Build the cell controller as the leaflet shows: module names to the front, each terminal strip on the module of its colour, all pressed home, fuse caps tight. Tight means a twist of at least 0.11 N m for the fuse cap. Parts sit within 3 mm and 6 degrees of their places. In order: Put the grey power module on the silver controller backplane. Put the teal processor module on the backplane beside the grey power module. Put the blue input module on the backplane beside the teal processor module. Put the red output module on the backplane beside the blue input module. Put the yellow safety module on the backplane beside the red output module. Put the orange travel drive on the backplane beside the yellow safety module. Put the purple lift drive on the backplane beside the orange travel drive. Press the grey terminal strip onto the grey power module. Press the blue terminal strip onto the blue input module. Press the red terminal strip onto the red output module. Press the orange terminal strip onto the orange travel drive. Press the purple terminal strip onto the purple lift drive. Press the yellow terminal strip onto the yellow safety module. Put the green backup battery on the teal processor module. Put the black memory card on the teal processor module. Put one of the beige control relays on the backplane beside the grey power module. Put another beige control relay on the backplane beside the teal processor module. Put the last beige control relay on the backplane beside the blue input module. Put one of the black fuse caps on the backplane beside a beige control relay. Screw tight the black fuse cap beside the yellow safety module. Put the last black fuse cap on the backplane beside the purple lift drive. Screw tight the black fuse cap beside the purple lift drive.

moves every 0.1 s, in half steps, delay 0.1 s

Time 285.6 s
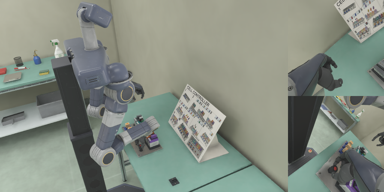C529 R472735522500600500439500580010t514530625i516564626m507545569r490541562l478540556e436682452 L470710622500600500405500469024t515481624i515427625m507457574r490460566l479461559e410688555

Rt503499500i498502500
Rt502496500i499505500
R499500498t500496500
Rt495497499i505502499
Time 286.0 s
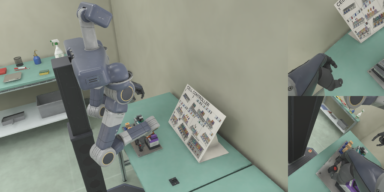C529 R472735522500600500439500580015t517527625i515568626m507545569r490541562l478540556e436682452 L470710622500600500405500469024t515481624i515427625m507457574r490460566l479461559e410688555

Rt488501500i511498500
Rt484506500i514494500
Rt488508500i511493500
Rt496509499i504492499
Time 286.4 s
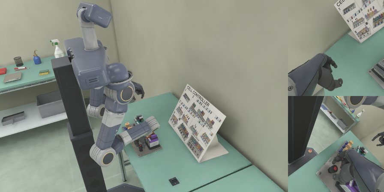C529 R472735522500600500439500580011t502529625i528565626m507545569r490541562l478540556e436682452 L470710622500600500405500469024t515481624i515427625m507457574r490460566l479461559e410688555

Rt505511499i497490498
Rt509512498i494489497
Rt510507499i495493498
hold
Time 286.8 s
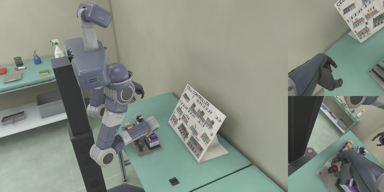C529 R472735522500600500439500580000t503537624i528558625m507545569r490541562l478540556e436682452 L470710622500600500405500469024t515481624i515427625m507457574r490460566l479461559e410688555

Rt509505499i495494498
Rt510506498i495494497
Rt511506498i494494497
Rt512507498i494493497
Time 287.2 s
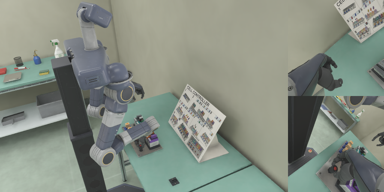C529 R472735522500600500439500580005t506533624i524561625m507545569r490541562l478540556e436682452 L470710622500600500405500469024t515481624i515427625m507457574r490460566l479461559e410688555

Rt511509497i494492497
Rt510510497i495490497
Rt509511496
Rt504499500i497501500
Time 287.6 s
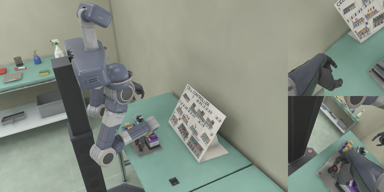C529 R472735522500600500439500580010t515530625i516565626m507545569r490541562l478540556e436682452 L470710622500600500405500469024t515481624i515427625m507457574r490460566l479461559e410688555

Rt503497500i499503500
Rt501496500i499505500
Rt497497500i502503500
Rt490499500i509500500
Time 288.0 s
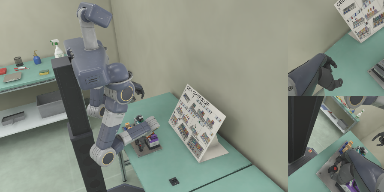C529 R472735522500600500439500580016t516526625i515569626m507545569r490541562l478540556e436682452 L470710622500600500405500469024t515481624i515427625m507457574r490460566l479461559e410688555

Rt485504500i514496500
Rt485507500i513493500
Rt493508499i507492499
Rt501510499i499491498
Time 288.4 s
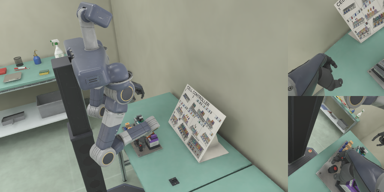C529 R472735522500600500439500580009t500530625i530564626m507545569r490541562l478540556e436682452 L470710622500600500405500469024t515481624i515427625m507457574r490460566l479461559e410688555

Rt508512499i494489497
Rt509511499i494490497
Rt510507499i496493498
Rt510506499i495494498
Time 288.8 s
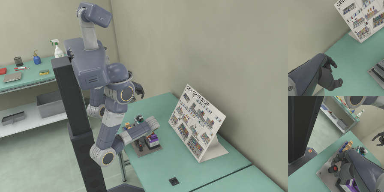C529 R472735522500600500439500580001t502536624i528558625m507545569r490541562l478540556e436682452 L470710622500600500405500469024t515481624i515427625m507457574r490460566l479461559e410688555

Rt511506499
Rt511507498i494493497
Rt512509497i494493497
Rt512510497i494492497
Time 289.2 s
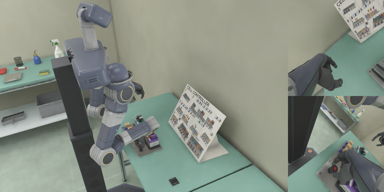C529 R472735522500600500439500580007t507531625i523562626m507545569r490541562l478540556e436682452 L470710622500600500405500469024t515481624i515427625m507457574r490460566l479461559e410688555

Rt511511497i494491497
Rt509512497
Rt508512496
Rt503498499i499503500
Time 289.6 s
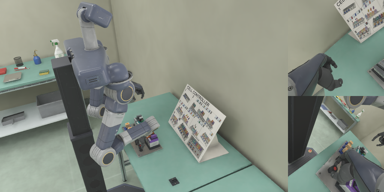C529 R472735523500600500439500580010t515530625i515564626m507545569r490541562l478540556e436683452 L470710622500600500405500469024t515481624i515427625m507457574r490460566l479461559e410688555

Rt502495499i499505500
R499500498t499496500i500505500
Rt493498500i506502500
Rt486502500i512498500
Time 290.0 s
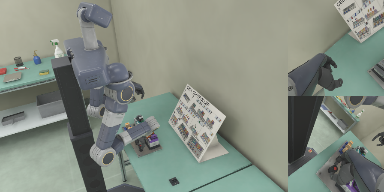C529 R472735522500600500439500580017t515526624i516569626m507545569r490541562l478540556e436682452 L470710622500600500405500469024t515481624i515427625m507457574r490460566l479461559e410688555

Rt484507500i515493500
Rt489508500i510492500
Rt498509500i502491499
R499500498t506511499i496490497
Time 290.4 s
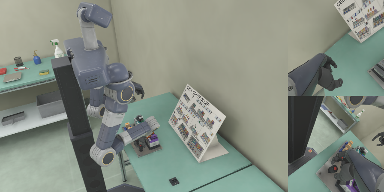C529 R472735522500600500439500580004t499533625i531561626m507545569r490541562l478540556e436683452 L470710622500600500405500469024t515481624i515427625m507457574r490460566l479461559e410688555

Rt510512499i494489497
Rt510507500i495493498
Rt510506499
Rt511506498i495493497
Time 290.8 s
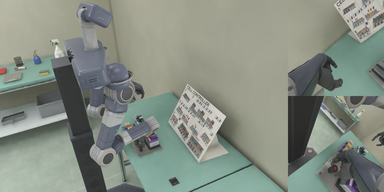C529 R472735522500600500439500580002t503535625i527559625m507545569r490541562l478540556e436682452 L470710622500600500405500469024t515481624i515427625m507457574r490460566l479461559e410688555

Rt511507498i494493497
Rt512508498i494493497
Rt512509497i494492497
Rt511510497i494491497
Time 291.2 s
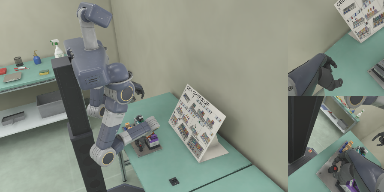C529 R472735522500600500439500580008t508531625i522563626m507545569r490541562l478540556e436682452 L470710622500600500405500469024t515481624i515427625m507457574r490460566l479461559e410688555

Rt510511496
Rt509512497
Rt504499500i498501500
Rt503496500i498504500
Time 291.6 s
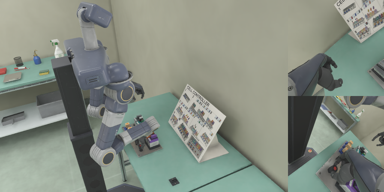C529 R473735523500600500439500580010t515530625i516564626m507545569r490541562l478540556e436683452 L470710622500600500405500469024t515481624i515427625m507457574r490460566l479461559e410688555

Rt501496499i498505499
R499500498t496497499i503503499
Rt489500500i510500500
Rt485505500i515495500
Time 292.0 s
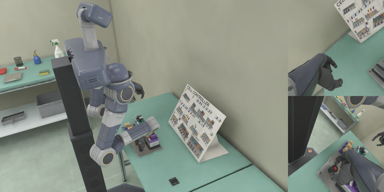C529 R472735522500600500439500580016t512526624i519569625m507545569r490541562l478540556e436682452 L470710622500600500405500469024t515481624i515427625m507457574r490460566l479461559e410688555

Rt486508500i513493500
Rt494509500i505492500
Rt503510500i498490499
Rt509512499i494488497
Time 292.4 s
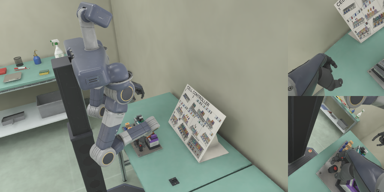C529 R472735522500600500439500580002t500535625i530559625m507545569r490541562l478540556e436682452 L470710622500600500405500469024t515481624i515427625m507457574r490460566l479461559e410688555

Rt510507499i494492497
Rt510506499
Rt510506499
Rt510507498i495493497
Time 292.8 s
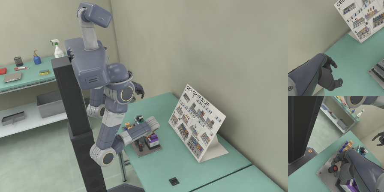C529 R472735522500600500439500580003t504534625i527560625m507545569r490541562l478540556e436682452 L470710622500600500405500469024t515481624i515427625m507457574r490460566l479461559e410688555

Rt511507498i494493497
Rt512508497i493493497
Rt512509497i494492497
Rt511511497i495490497
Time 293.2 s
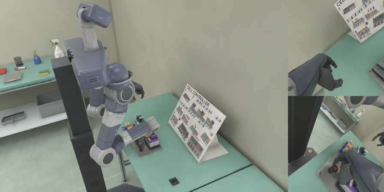C529 R472735522500600500439500580009t511530625i520564626m507545569r490541562l478540556e436683452 L470710622500600500405500469024t515481624i515427625m507457574r490460566l479461559e410688555

hold
Rt504500500i497500500
Rt502497500i498503500
Rt502496499i499504499
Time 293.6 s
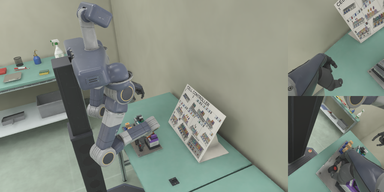C529 R472735522500600500439500580012t516528625i515566626m507545569r490541562l478540556e436683452 L470710622500600500405500469024t515481624i515427625m507457574r490460566l479461559e410688555

Rt499497499i501503499
Rt491499500i507501500
Rt485503500i513497500
Rt484507500i514493500
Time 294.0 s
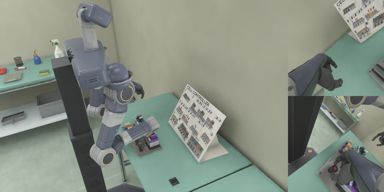C529 R472735522500600500439500580015t508526625i522568625m507545569r490541562l478540556e436682452 L470710622500600500405500469024t515481624i515427625m507457574r490460566l479461559e410688555

Rt491508500i508492500
Rt500509500i501491499
Rt507511499i495489498
Rt510511498i494489497
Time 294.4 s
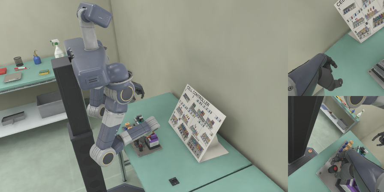C529 R472735522500600500439500580001t501536625i529558625m507545569r490541562l478540556e436682452 L470710622500600500405500469024t515481624i515427625m507457574r490460566l479461559e410688555

Rt510507499i495493498
Rt510506499
Rt511506499i495494497
Rt511507498i494494497
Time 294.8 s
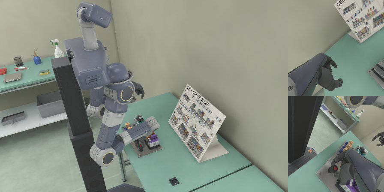C529 R472735522500600500439500580003t504534624i527560626m507545569r490541562l478540556e436683452 L470710622500600500405500469024t515481624i515427625m507457574r490460566l479461559e410688555

Rt512508498i494493497
Rt512509497i494492497
Rt511510497i494491497
Rt510511497
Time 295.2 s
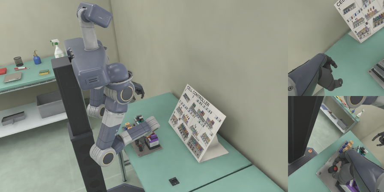C529 R472735522500600500439500580009t511530625i519564626m507545569r490541562l478540556e436683452 L470710622500600500405500469024t515481624i515427625m507457574r490460566l479461559e410688555

Ri498489497
Rt504499500i498502500
Rt502496499i498505499
R499500498t501496499
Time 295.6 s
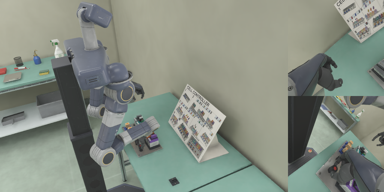C529 R472735522500600500439500580013t516528625i515567626m507545569r490541562l478540556e436682452 L470710622500600500405500469024t515481624i515427625m507457574r490460566l479461559e410688555

Rt495497500i505502500
Rt488501500i512498500
Rt484506500i515494500
Rt488508500i511492500
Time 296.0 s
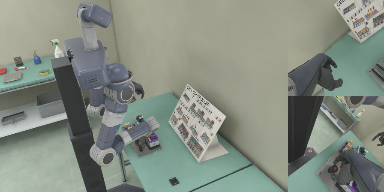C529 R472735522500600500439500580013t505528625i526567625m507545569r490541562l478540556e436682452 L470710622500600500405500469024t515481624i515427625m507457574r490460566l479461559e410688555

Rt496509500i504492500
Rt505510499i497490498
Rt509512499i494489497
Rt510507500i495493498
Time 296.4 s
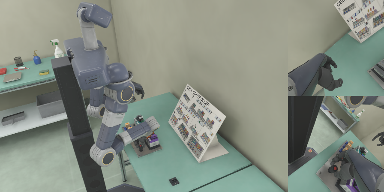C529 R473735522500600500440500580001t502536625i529558625m507545569r490541562l478540556e436682452 L470710622500600500405500469024t515481624i515427625m507457574r490460566l479461559e410688555

Rt509507499i495493498
Rt510506498i495494497
Rt510507498i494494497
Rt511508498i493493497
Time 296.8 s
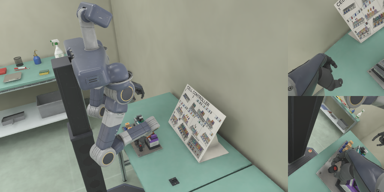C529 R472735522500600500439500580005t505533625i526560625m507545569r490541562l478540556e436682452 L470710622500600500405500469024t515481624i515427625m507457574r490460566l479461559e410688555

Rt512509497i494493497
Rt511510497i494491497
Rt510511496i495490497
Rt509512496
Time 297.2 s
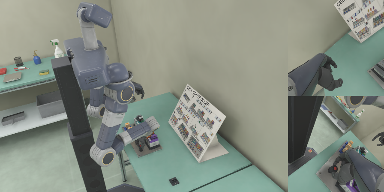C529 R472735522500600500439500580010t513530625i517564626m507545569r490541562l478540556e436683452 L470710622500600500405500469024t515481624i515427625m507457574r490460566l479461559e410688555

Rt504500500i498501500
Rt502497500i499504500
Rt501496500i499505500
R499500498t497497499i502503499
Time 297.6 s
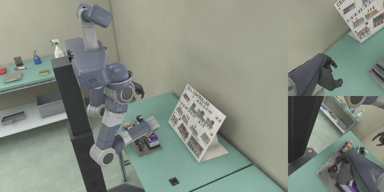C529 R472735522500600500439500580014t517527625i515568626m507545569r490541562l478540556e436682452 L470710622500600500405500469024t515481624i515427625m507457574r490460566l479461559e410688555

Rt490499500i509500500
Rt485504500i514496500
Rt486507500i514493500
Rt493509499i507492499
